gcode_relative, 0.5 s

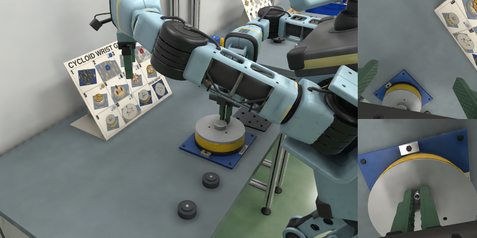R 389 -17 81, 0 0 -100, -100 0 0, 10. L 618 188 302, 0 0 -100, 60 -80 0, 110. Base. Camera 12 855 688, 46 -70 -54, -84 -54 0

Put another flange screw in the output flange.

T1 G91 G1 X0.2 Y-0.4 Z14.0 A0.0 B0.0 C0.0 S20.8
